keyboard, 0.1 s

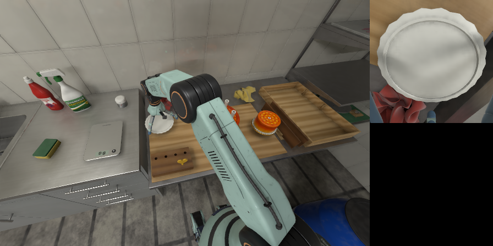R -154 628 509, 0 100 0, -99 0 -11, 142, tips 0 -105 130, 91 52 132, -91 53 132. Base. Camera 686, 0 79 62, 100 0 0

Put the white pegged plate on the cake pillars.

> a1 f5 x1
